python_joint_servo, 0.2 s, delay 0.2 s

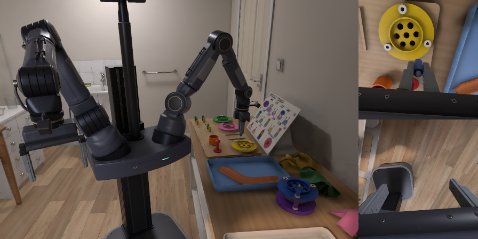R joints 3 9 -8 95 -19 73 -5, 410 -344 1099, 0 0 -100, 0 -100 0, 110. L joints 43 19 -42 111 16 35 -27, 129 561 897, 0 0 -100, 91 -41 0, 14. Torso joints 549. Base. Camera 1014 -330 1410, -82 46 -34, 50 87 -3
right.servo_j([0.048, 0.154, -0.134, 1.665, -0.339, 1.276, -0.088])
right.gripper.move(0.110)
left.servo_j([0.753, 0.328, -0.735, 1.945, 0.288, 0.616, -0.478])
left.gripper.move(0.014)
torso.move(0.549)
base.move(0.000, 0.000, 0.000)

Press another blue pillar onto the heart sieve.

right.servo_j([0.048, 0.155, -0.134, 1.664, -0.338, 1.277, -0.089])
left.servo_j([0.478, 0.406, -0.753, 1.869, 0.218, 0.655, -0.145])
left.gripper.move(0.000)
